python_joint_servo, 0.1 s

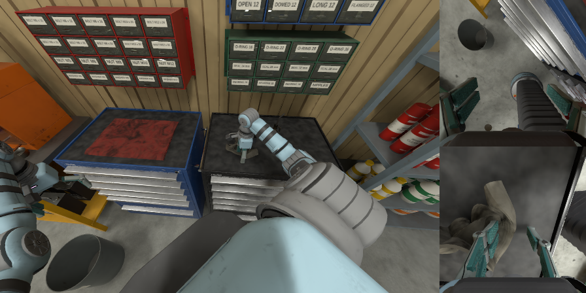R joints 13 46 96 46 -107 134, 348 -425 28, 0 -1 -100, -77 64 0, 56. L joints 65 0 45 0 -110 0, 551 212 129, 0 0 -100, 0 -100 0, 120. Torso joints 491. Camera 79 -50 609, 50 -42 -76, -65 -76 0
right.servo_j([0.228, 0.794, 1.672, 0.807, -1.870, 2.341])
right.gripper.move(0.056)
left.servo_j([1.140, -0.001, 0.787, -0.001, -1.926, 0.000])
left.gripper.move(0.120)
torso.move(0.491)

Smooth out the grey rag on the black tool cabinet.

right.servo_j([0.233, 0.794, 1.665, 0.809, -1.872, 2.335])
left.servo_j([1.144, -0.002, 0.776, -0.002, -1.921, 0.001])
